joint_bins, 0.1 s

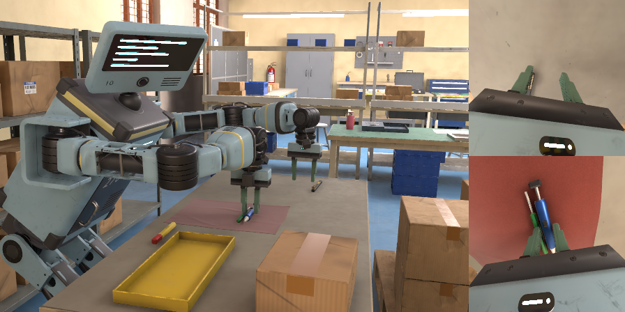R joints 123 11 -83 85 87 -96 -16, 532 2 25, 0 0 -100, 100 0 0, 25. L joints 131 37 -90 66 93 -95 -64, 649 305 58, -1 0 -100, -100 6 1, 54. Torso joints 277. Base. Camera 836 -1327 449, -25 95 -19, 97 26 1

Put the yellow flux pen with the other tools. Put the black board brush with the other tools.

128 128 128 128 128 128 128 78 127 125 129 107 125 128 110 137 128 128 128 128
